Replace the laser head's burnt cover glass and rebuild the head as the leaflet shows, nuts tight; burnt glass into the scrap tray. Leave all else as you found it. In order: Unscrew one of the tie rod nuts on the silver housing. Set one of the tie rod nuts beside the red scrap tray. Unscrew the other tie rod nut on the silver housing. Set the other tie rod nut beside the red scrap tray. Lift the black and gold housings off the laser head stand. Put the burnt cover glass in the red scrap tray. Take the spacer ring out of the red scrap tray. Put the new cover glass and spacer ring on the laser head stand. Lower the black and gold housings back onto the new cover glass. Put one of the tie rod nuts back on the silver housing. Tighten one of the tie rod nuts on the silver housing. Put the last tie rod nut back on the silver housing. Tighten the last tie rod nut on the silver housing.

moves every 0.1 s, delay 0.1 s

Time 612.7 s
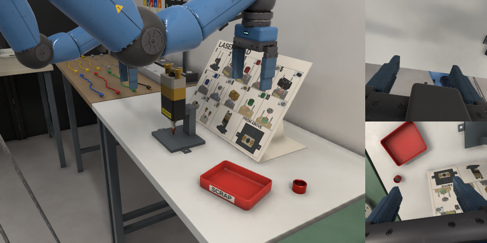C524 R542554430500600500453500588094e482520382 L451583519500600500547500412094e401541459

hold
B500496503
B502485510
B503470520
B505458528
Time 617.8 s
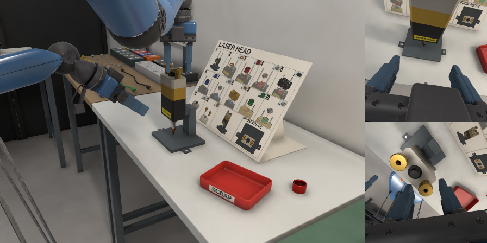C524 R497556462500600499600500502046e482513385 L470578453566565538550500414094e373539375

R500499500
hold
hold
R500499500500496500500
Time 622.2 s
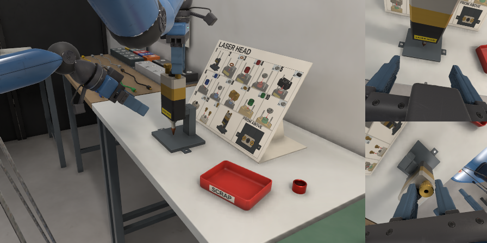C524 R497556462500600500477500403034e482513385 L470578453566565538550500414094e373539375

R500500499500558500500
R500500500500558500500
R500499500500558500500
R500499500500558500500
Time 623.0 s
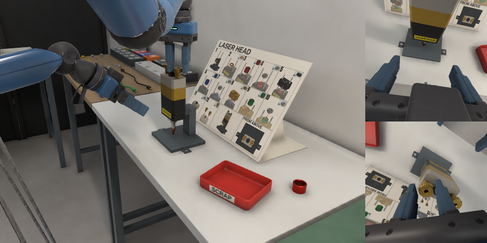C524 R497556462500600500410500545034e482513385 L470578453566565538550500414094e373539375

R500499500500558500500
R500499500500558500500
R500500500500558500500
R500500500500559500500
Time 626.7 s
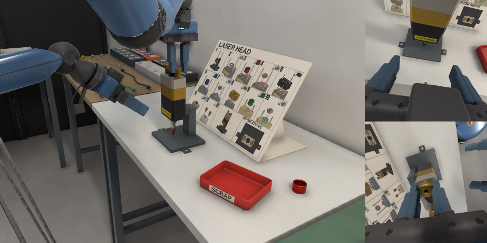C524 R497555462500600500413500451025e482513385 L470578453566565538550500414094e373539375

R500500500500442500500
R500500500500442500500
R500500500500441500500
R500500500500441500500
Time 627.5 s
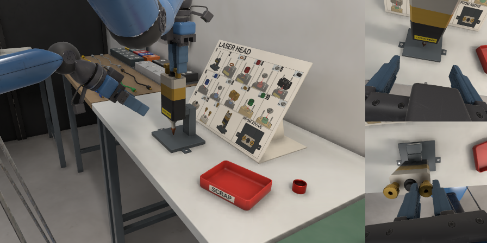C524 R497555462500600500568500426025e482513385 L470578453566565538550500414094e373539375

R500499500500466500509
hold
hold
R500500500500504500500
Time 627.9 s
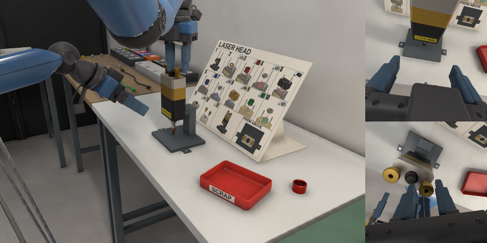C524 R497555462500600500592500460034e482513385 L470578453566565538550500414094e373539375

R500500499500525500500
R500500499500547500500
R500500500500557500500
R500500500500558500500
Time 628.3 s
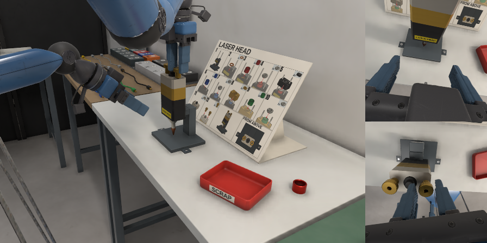C524 R497555462500600500562500422034e482513385 L470578453566565538550500414094e373539375

R499499500500558500500
R499500500500558500500
R500500500500558500500
R500500500500558500500
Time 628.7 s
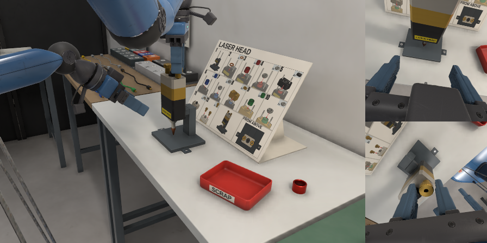C524 R497555462500600500477500403034e482513385 L470578453566565538550500414094e373539375

R500499500500558500500
R500499500500558500500
R500500500500558500500
R500500500500558500500
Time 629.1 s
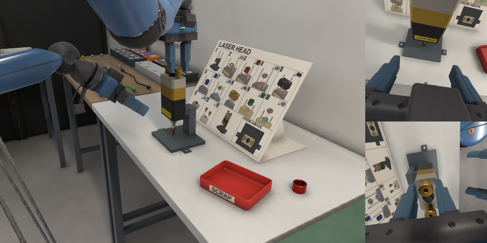C524 R497555462500600500410501457034e482513385 L470578453566565538550500414094e373539375

R500500500500558500500
R500500499500558501500
R500500499500559501500
R500499500500559500500
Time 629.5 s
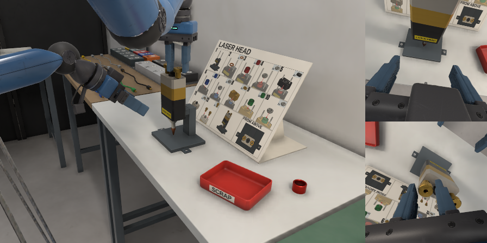C524 R497555462500600500410500544034e482513385 L470578453566565538550500414094e373539375

R500499500500558500500
R500500500500558500500
R500500500500558500500
R500500500500558500500
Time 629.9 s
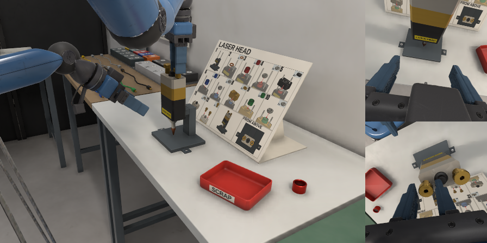C524 R497555462500600500479500598034e482513385 L470578453566565538550500414094e373539375

R500500500500558500500
R500500500500558500500
R500499500500558500500
R500499499500558500500
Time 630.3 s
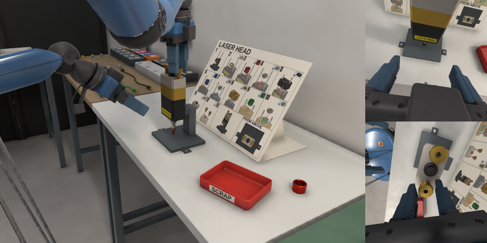C524 R498555462500600500563500578034e482513385 L470578453566565538550500414094e373539375

R500500499500559500500
R500500500500554500500
R500500500500533500500
R499500500500511500500
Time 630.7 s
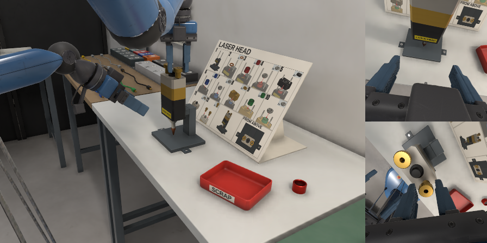C524 R497555462500600500600501507034e482513385 L470578453566565538550500414094e373539375

hold
R500499500
R500499500500500500482
hold
hold
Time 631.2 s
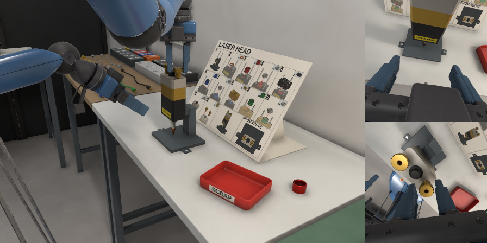C524 R497555462499600500600501502034e482513385 L470578453566565538550500414094e373539375

hold
hold
hold
R500500499500496500500
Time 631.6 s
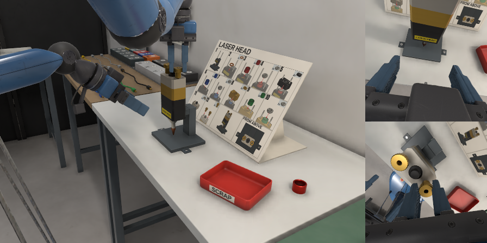C524 R497555462500600500600500502025e482513385 L470578453566565538550500414094e373539375

R500500499500475500500
R500500500500453500500
R500500500500443500500
R500500500500442500500
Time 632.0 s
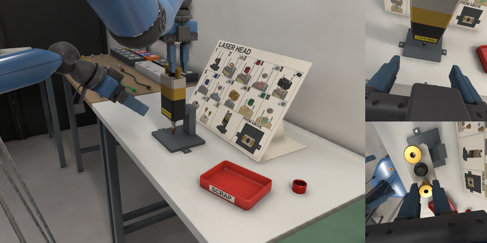C524 R497555462500600500587500549025e482513385 L470578453566565538550500414094e373539375

R500500500500442500500
R500499500500442500500
R500499500500442500500
R500499500500442500500
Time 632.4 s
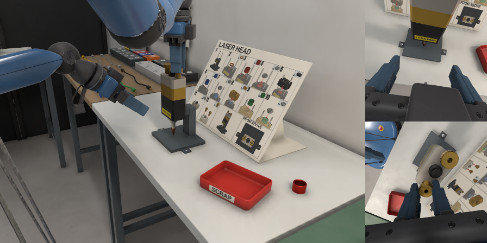C524 R497555462500600500516500599025e482513385 L470578453566565538550500414094e373539375

R500499500500441500500
R500499500500441500500
R500499500500442500500
R500499500500442500500
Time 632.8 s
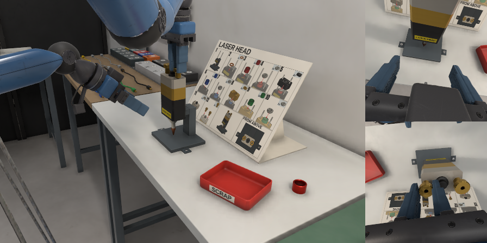C524 R497555462500600500432500574025e482513385 L470578453566565538550500414094e373539375

R500499500500442500500
R500499500500442500500
R500499500500442500500
R500499501500442500500
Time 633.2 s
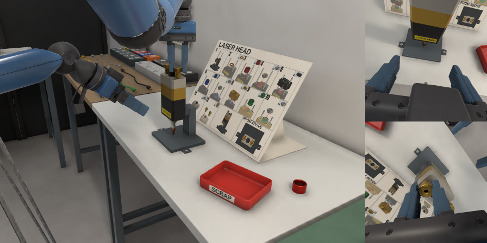C524 R497555462500600500400500493025e482513385 L470578453566565538550500414094e373539375

R500499501500442500500
R500499501500441500500
R500499500500441500500
R499499500500442500500
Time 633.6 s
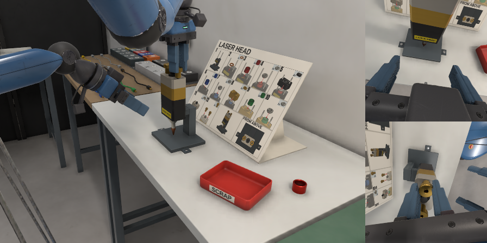C524 R497555462500600500444500417025e482513386 L470578453566565538550500414094e373539375

R499499500500442500500
R499499500500442500500
R499499500500442500500
R499499500500442500500
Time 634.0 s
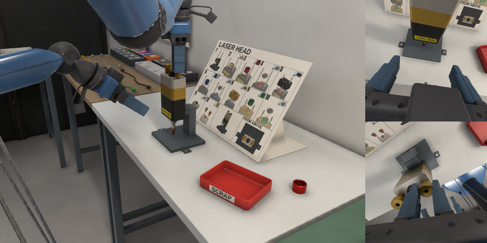C524 R497555462500600500529500404025e482513385 L470578453566565538550500414094e373539375

R499499500500441500500
R499499500500445500514
R499499500500467500509
R500499500500489500500
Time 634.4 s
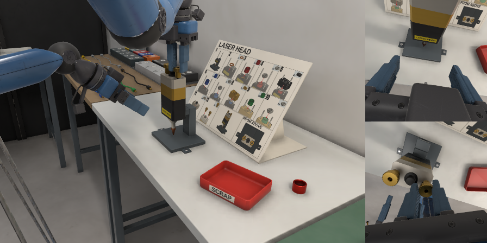C524 R497555462500600500590500456025e482513385 L470578453566565538550500414094e373539375

hold
hold
hold
R500500499500504500500
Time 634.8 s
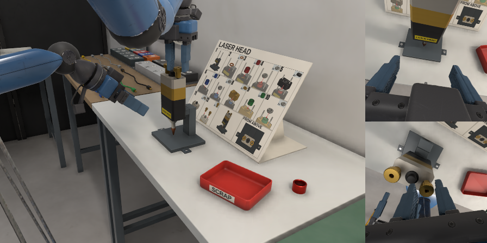C524 R497555462500600500592500460034e482513386 L470578453566565538550500414094e373539375

R500500499500525500500
R500500500500547500500
R500500500500556500500
R500500500500558500500
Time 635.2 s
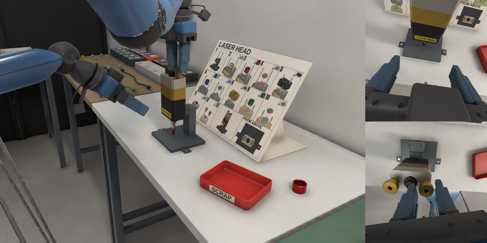C524 R497555462500600500562500422034e482513385 L470578453566565538550500414094e373539375

R500500500500558500500
R500500500500558500500
R500500500500559500500
R500500499500558500500
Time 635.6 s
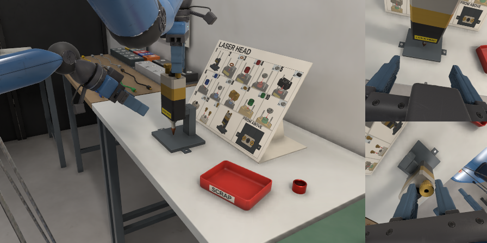C524 R497555462500600500477500403034e482513385 L470578453566565538550500414094e373539375

R500499500500558500500
R500499500500558501500
R499499500500558501500
R500500499499558500500
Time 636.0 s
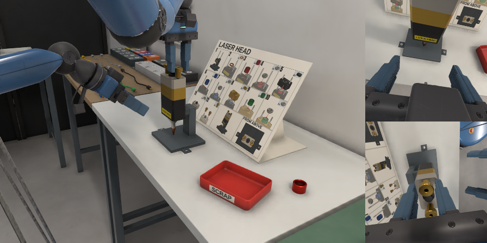C524 R497555462500600501410500457034e482513386 L470578453566565538550500414094e373539375

R500500500499558500500
R500500500500558500500
R500500500500558500500
R500500499500559500500
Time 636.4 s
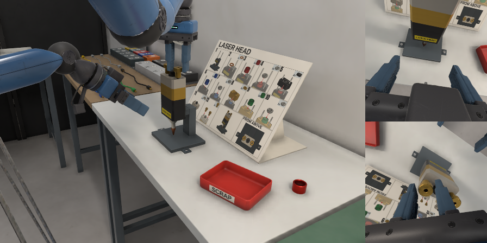C524 R497555462500600500410500544034e482513386 L470578453566565538550500414094e373539375

R500499500500558500500
R500500500500558500500
R500500500500558500500
R500500500500558500500
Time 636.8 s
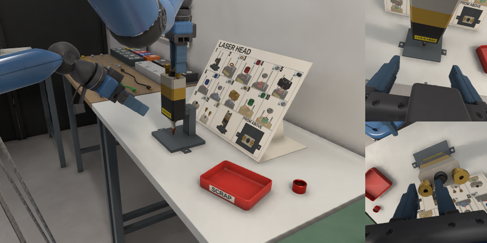C524 R497555462500600500479500598034e482513386 L470578453566565538550500414094e373539375

R500499500500558500500
R500499500500559500500
R500500500500558500500
R500500500500558499500
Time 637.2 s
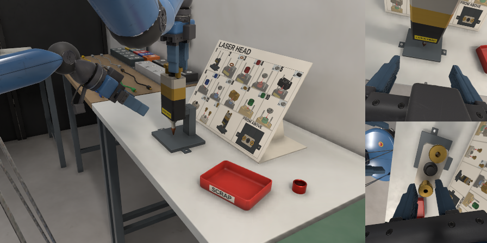C524 R498555462500600500563500577034e482513386 L470578453566565538550500414094e373539375

R500500499500558499500
R499500499500554500500
R499500500500534500500
R500499500
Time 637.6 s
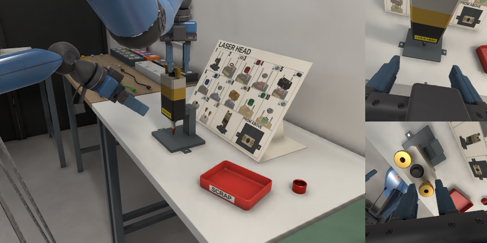C524 R497555462500600500600500507034e482513385 L470578453566565538550500414094e373539375

hold
R500500500500500500500
R500500500
R500499500500500500482
hold
R500500500
hold
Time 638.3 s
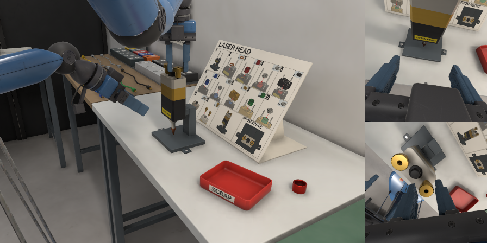C524 R497555462500600500600500502034e482513386 L470578453566565538550500414094e373539375

hold
hold
R500500500500496500500
R500500500500475500500
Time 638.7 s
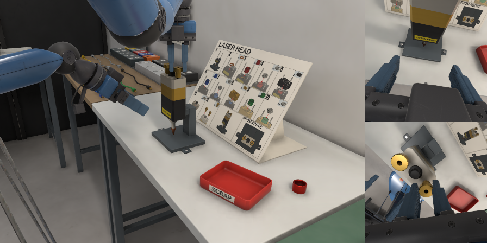C524 R497555462500600500600500503025e482513386 L470578453566565538550500414094e373539375

R500499500500453500500
R500499500500444501500
R500499500500442501500
R500499500500442500500
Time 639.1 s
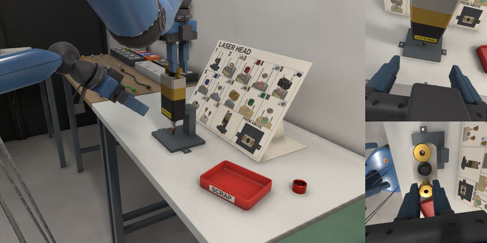C524 R497555462500600500574500567025e482513386 L470578453566565538550500414094e373539375

R500499500500442500500
R500499500500441501500
R500499500500441500500
R500499500500442500500
